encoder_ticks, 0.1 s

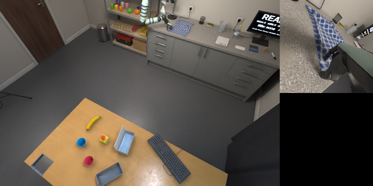R joints -35 -15 122 1 -69 -12, 304 220 78, 9 -8 -99, 72 69 1, 23, tips 15 20 125, 23 73 126, 5 44 74, -11 40 67, -27 38 60. Torso joints 401. Base. Camera 1042 -2018 1442, -30 51 -80, 87 50 0
1649,1877,3439,2061,1260,1911,23,15,20,125,23,73,126,5,44,74,-11,40,67,-27,38,60,401,0,0,2048

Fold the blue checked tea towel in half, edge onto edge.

1607,1888,3432,2167,1252,1850,13,16,29,124,23,66,125,5,44,72,-11,40,65,-27,38,59,401,0,0,2048
